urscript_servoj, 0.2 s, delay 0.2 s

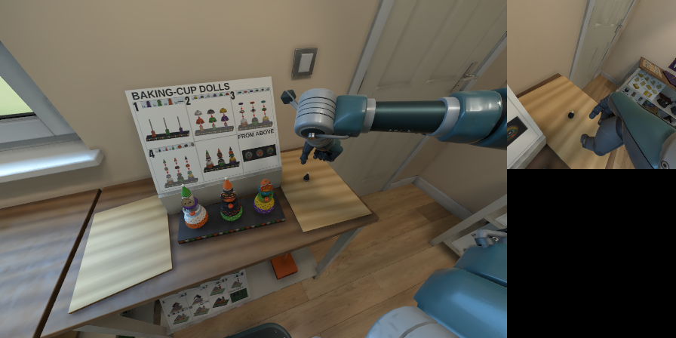R joints 138 60 -130 125 -105 96 -45, 476 -291 951, 23 7 -97, 26 -96 -1, 20, tips 15 22 124, 15 71 125, 7 44 74, -10 40 66, -21 39 60. Torso joints 554. Base. Head -14 43. Camera 133 -24 1280, 71 -18 -68, -25 -97 0
servoj([2.4165, 1.0534, -2.2715, 2.1781, -1.8408, 1.6794, -0.7873])
rq_move(202)
set_thumb([0.015, 0.022, 0.124])
set_index([0.015, 0.071, 0.125])
set_middle([0.007, 0.044, 0.074])
set_ring([-0.010, 0.040, 0.066])
set_little([-0.021, 0.039, 0.060])
set_torso([0.554])
set_base([0.000, 0.000, 0.0000])
set_head([-0.2507, 0.7519])

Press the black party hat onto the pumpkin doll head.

servoj([2.1548, 1.1961, -2.1651, 2.0464, -2.0822, 1.5621, -0.9778])
set_thumb([0.015, 0.023, 0.124])
set_middle([0.006, 0.044, 0.073])
set_little([-0.021, 0.039, 0.059])
set_base([0.000, 0.000, -0.0002])
